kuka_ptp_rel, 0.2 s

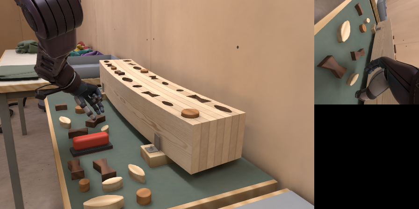R joints 3 62 -70 121 -30 -58 48, 299 -233 831, 30 -46 -84, 80 60 -5, 53, tips 12 6 105, 20 72 106, 5 72 105, -8 33 55, -18 33 50. Torso joints 790. Base. Camera -178 -921 1126, 70 64 -31, 68 -73 1

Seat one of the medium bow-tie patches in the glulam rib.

PTP_REL {A1 1.69, A2 2.89, A3 -0.83, A4 1.43, A5 6.80, A6 6.49, A7 -1.70}
GRIP(49.2)
SET_thumb({thumb_x 0.0, thumb_y 3.5, thumb_z 0.1})
SET_index({index_x 0.0, index_y -3.5, index_z -0.8})
SET_middle({middle_x 0.0, middle_y -4.3, middle_z 0.2})
SET_ring({ring_x -1.0, ring_y 1.0, ring_z 0.9})
SET_little({little_x 0.1, little_y 0.0, little_z 1.7})
